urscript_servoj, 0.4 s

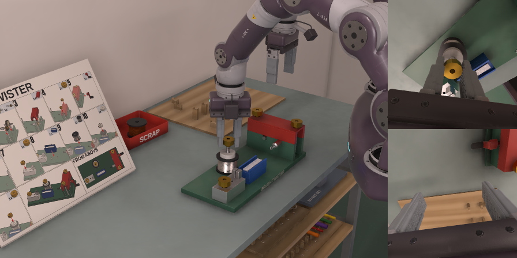R joints 34 19 11 116 0 33 -14, 345 -379 173, 0 0 -100, 34 94 0, 94. L joints -36 39 22 78 0 40 142, 432 -80 96, 0 0 -100, -96 -29 0, 28. Torso joints 691. Base. Camera 194 1313 790, 21 -88 -43, -97 -23 2
servoj([0.5869, 0.3360, 0.1891, 2.0330, -0.0005, 0.5794, -0.2358]) # right
rq_move(0) # right
servoj([-0.6240, 0.6775, 0.3901, 1.3689, 0.0013, 0.7052, 2.4830]) # left
rq_move(178) # left
set_torso([0.691])
set_base([0.000, 0.000, 0.0000])

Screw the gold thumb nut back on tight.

servoj([-0.6237, 0.6856, 0.3977, 1.3682, -0.0030, 0.6845, 2.4858]) # left
rq_move(204) # left
set_base([0.000, 0.000, 0.0003])
